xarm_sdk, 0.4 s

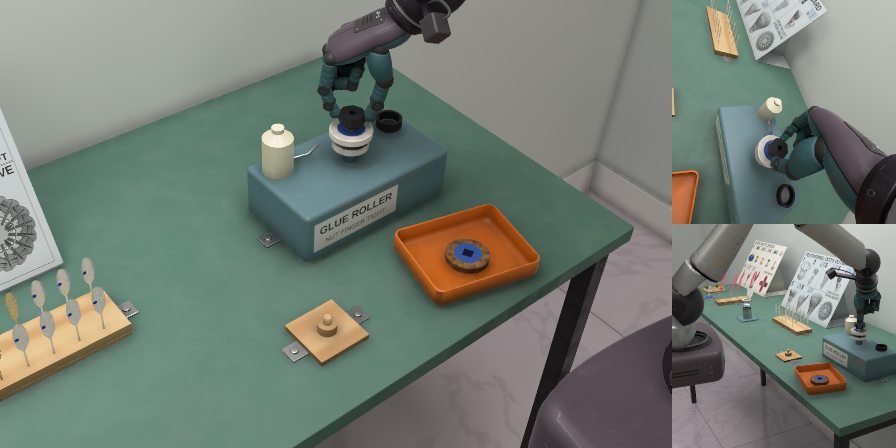R 615 60 149, 0 0 -100, 58 81 0, 16, tips 16 25 125, 16 68 125, 7 45 70, -10 42 61, -22 41 55. Camera -167 581 791, 63 -41 -66, -51 -86 4
arm.set_servo_cartesian([615.0, 60.2, 149.1, -179.9, -0.3, 144.3])
arm.set_gripper_position(143)
arm.move_thumb(15.9, 25.1, 124.9)
arm.move_index(15.5, 67.5, 125.2)
arm.move_middle(6.8, 44.9, 69.7)
arm.move_ring(-9.9, 42.1, 61.5)
arm.move_little(-21.9, 40.8, 55.4)

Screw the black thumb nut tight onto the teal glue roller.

arm.set_servo_cartesian([614.4, 60.8, 149.5, -179.9, -0.3, 144.3])
arm.set_gripper_position(204)
arm.move_thumb(10.8, 20.9, 124.9)
arm.move_index(19.7, 71.4, 125.4)
arm.move_middle(6.8, 44.9, 68.9)
arm.move_ring(-9.9, 42.1, 60.8)
arm.move_little(-21.7, 40.8, 55.5)
